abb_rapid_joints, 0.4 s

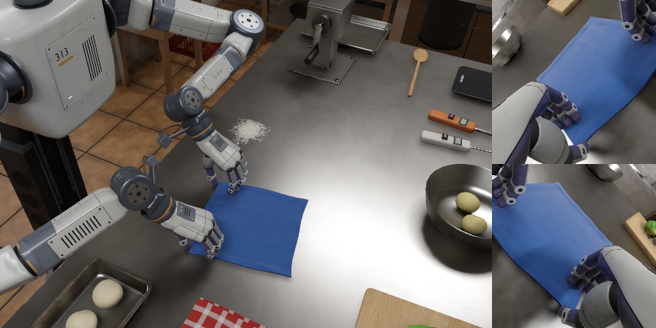R joints 35 50 -51 126 -145 71 -142, 477 -150 16, 4 0 -100, 91 41 3, 31, tips 15 24 124, 21 70 125, 4 70 125, -12 70 122, -28 72 109. L joints 71 31 -95 125 29 -86 89, 452 32 16, 4 0 -100, -99 14 -4, 30, tips 15 -24 124, 21 -69 125, 4 -69 125, -12 -70 122, -28 -72 109. Torso joints 711. Base. Camera 800 -682 844, -27 67 -69, 92 39 1
T_ROB_R: MoveAbsJ [35.5,49.9,-51.4,125.9,-144.5,71.0,-141.6], vmax, fine, tool0;
T_ROB_R: g_MoveTo 30.7;
T_ROB_R: Set_thumb [15.0,24.0,124.3];
T_ROB_R: Set_index [20.9,69.6,125.1];
T_ROB_R: Set_middle [4.1,69.7,125.4];
T_ROB_R: Set_ring [-12.4,70.2,121.8];
T_ROB_R: Set_little [-27.6,72.3,109.0];
T_ROB_L: MoveAbsJ [70.8,30.6,-95.4,124.6,28.6,-86.3,89.4], vmax, fine, tool0;
T_ROB_L: g_MoveTo 29.9;
T_ROB_L: Set_thumb [15.1,-24.0,124.1];
T_ROB_L: Set_index [20.9,-68.6,125.5];
T_ROB_L: Set_middle [4.1,-69.3,124.6];
T_ROB_L: Set_ring [-12.4,-70.0,121.7];
T_ROB_L: Set_little [-27.9,-72.4,109.2];
Set_torso [711.1];
Set_base [0.0,0.0,0.0];

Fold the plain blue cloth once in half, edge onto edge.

T_ROB_R: MoveAbsJ [35.5,49.8,-51.5,125.7,-144.6,71.0,-141.7], vmax, fine, tool0;
T_ROB_R: g_MoveTo 21.0;
T_ROB_R: Set_thumb [15.0,29.0,124.3];
T_ROB_R: Set_index [20.9,65.8,125.1];
T_ROB_R: Set_middle [4.1,64.6,125.4];
T_ROB_R: Set_ring [-12.4,64.1,121.8];
T_ROB_R: Set_little [-27.6,67.3,109.0];
T_ROB_L: MoveAbsJ [70.6,30.6,-95.4,124.3,28.8,-86.1,89.3], vmax, fine, tool0;
T_ROB_L: g_MoveTo 21.5;
T_ROB_L: Set_thumb [15.1,-28.0,124.1];
T_ROB_L: Set_index [20.9,-64.8,125.3];
T_ROB_L: Set_middle [4.1,-64.3,125.5];
T_ROB_L: Set_ring [-12.4,-65.0,121.7];
T_ROB_L: Set_little [-27.9,-67.4,109.2];
Set_base [0.0,0.2,0.0];
